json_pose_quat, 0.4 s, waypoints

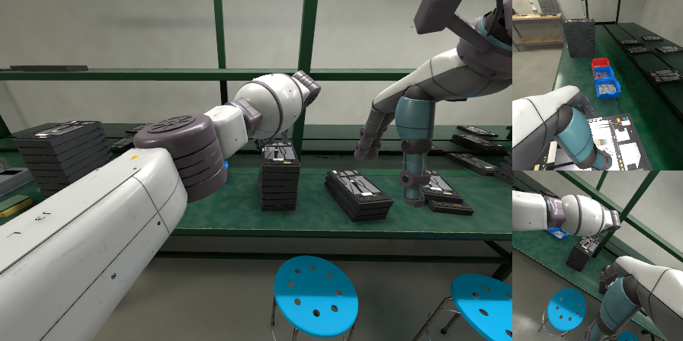R 568 -197 355, 0 0 -100, 100 0 0, 119, tips 21 -13 152, 30 130 154, 6 130 155. L 1043 -45 217, 46 -17 -87, 11 -96 25, 54, tips 21 -8 153, 21 -109 155, 9 -54 93. Camera 269 2 506, 88 2 -47, 2 -100 0
{"right": {"position": [0.568, -0.197, 0.355], "rotation": [0.001, 0.707, 0.707, 0.000], "gripper": 0.119, "thumb": [0.021, -0.013, 0.152], "index": [0.030, 0.130, 0.154], "middle": [0.006, 0.130, 0.155]}, "left": {"position": [1.043, -0.045, 0.217], "rotation": [0.111, 0.963, 0.085, 0.230], "gripper": 0.054, "thumb": [0.021, -0.008, 0.153], "index": [0.021, -0.109, 0.155], "middle": [0.009, -0.054, 0.093]}}

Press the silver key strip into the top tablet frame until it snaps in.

{"left": {"position": [1.043, -0.049, 0.219], "index": [0.021, -0.108, 0.155], "middle": [0.009, -0.055, 0.092]}}
